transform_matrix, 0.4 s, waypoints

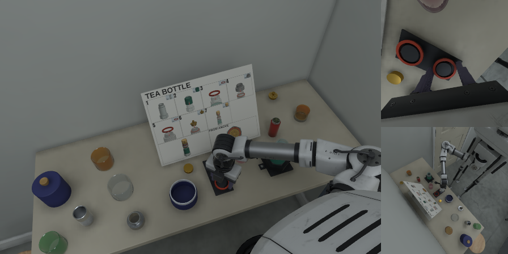R 605 -96 29, 0 0 -100, -79 -61 0, 56. Base. Camera 199 126 951, 59 -18 -79, -36 -93 -6
matrix: 0.612 -0.791 0.001 0.605 -0.791 -0.612 -0.001 -0.096 0.001 -0.001 -1.000 0.029; gripper: 0.056
base: 0.000 0.000 0.000

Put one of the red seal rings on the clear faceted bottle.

matrix: 0.612 -0.791 0.002 0.605 -0.791 -0.612 -0.001 -0.096 0.002 -0.001 -1.000 0.033; gripper: 0.049
